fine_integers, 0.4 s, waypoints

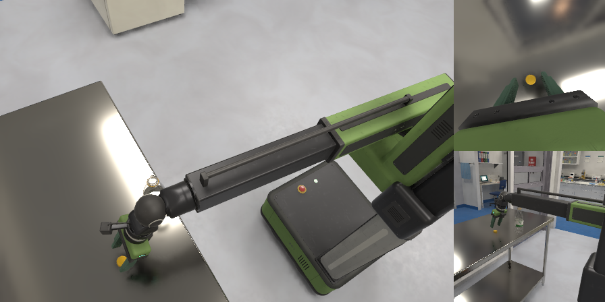R 152 986 62, 4 40 -92, 99 -11 0, 59. Camera -161 967 1079, 38 -35 -85, -53 -84 11
15164,98593,6227,-21047,-18930,-4437,5901

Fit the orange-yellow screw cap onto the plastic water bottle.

15170,98665,5460,-21030,-18914,-4470,5901
